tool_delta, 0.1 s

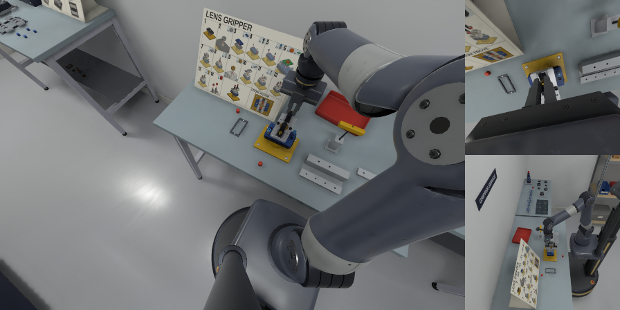R 199 451 384, 1 100 1, 87 0 -50, 9. Base. Head 30 64. Camera 611, 0 90 44, 100 0 0

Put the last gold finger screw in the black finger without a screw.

R500500505500500500498 B500500500 E499500
